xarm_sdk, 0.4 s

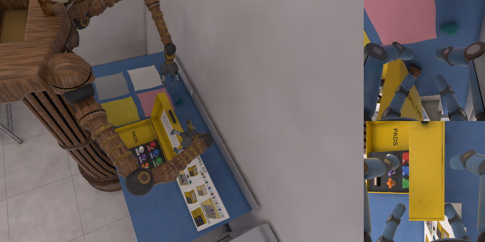R 557 -338 1165, -25 47 -85, 72 -49 -48, 119, tips 0 -69 179, 70 0 179, 0 69 179, -69 0 178. L 591 173 1099, 0 -18 -98, 73 68 -12, 59, tips 0 40 179, 39 0 179, 0 -39 179, -40 0 179. Base. Camera 289 -859 2392, 21 46 -86, 97 -24 11
right.set_servo_cartesian([557.4, -337.8, 1164.6, -150.4, -12.6, 48.6])
right.set_gripper_position(517)
right.move_thumb(0.0, -69.3, 178.9)
right.move_index(69.7, 0.1, 178.8)
right.move_middle(0.3, 69.0, 179.0)
right.move_ring(-69.1, -0.4, 178.5)
left.set_servo_cartesian([590.7, 173.1, 1098.8, -172.8, 7.2, 133.8])
left.set_gripper_position(259)
left.move_thumb(0.0, 39.6, 178.9)
left.move_index(39.4, 0.2, 178.8)
left.move_middle(-0.3, -39.4, 179.1)
left.move_ring(-39.6, -0.1, 178.8)
base.move(0.0, 0.0, 0.0)

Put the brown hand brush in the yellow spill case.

right.set_servo_cartesian([551.0, -324.5, 1139.2, -150.7, -12.7, 48.5])
right.set_gripper_position(521)
right.move_thumb(0.0, -69.7, 178.9)
right.move_middle(0.3, 69.4, 179.0)
right.move_ring(-69.4, -0.4, 178.5)
left.set_servo_cartesian([591.3, 173.3, 1098.3, -172.8, 7.2, 133.8])
left.move_index(39.1, 0.2, 178.7)
left.move_middle(-0.3, -39.5, 179.0)
left.move_ring(-39.7, -0.1, 178.7)
